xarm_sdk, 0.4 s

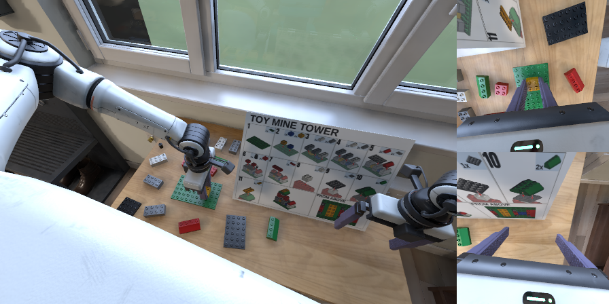R 398 -271 67, 0 0 -100, 0 -100 0, 128. L 365 203 28, 0 0 -100, -99 -14 0, 31. Base. Head 22 52. Camera 140 28 596, 57 23 -79, 38 -93 0
right.set_servo_cartesian([398.4, -271.2, 67.2, -179.9, 0.0, 0.0])
right.set_gripper_position(850)
left.set_servo_cartesian([365.0, 203.2, 27.7, 179.9, 0.1, -82.2])
left.set_gripper_position(205)
base.move(0.0, 0.0, 0.0)
head.move(22.1, 52.1)

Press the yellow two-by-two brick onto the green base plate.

right.set_servo_cartesian([398.3, -271.0, 66.9, -179.9, 0.0, 0.0])
left.set_servo_cartesian([364.8, 204.0, 15.3, 180.0, 0.0, -82.1])
left.set_gripper_position(125)
base.move(-0.2, 0.0, 0.0)
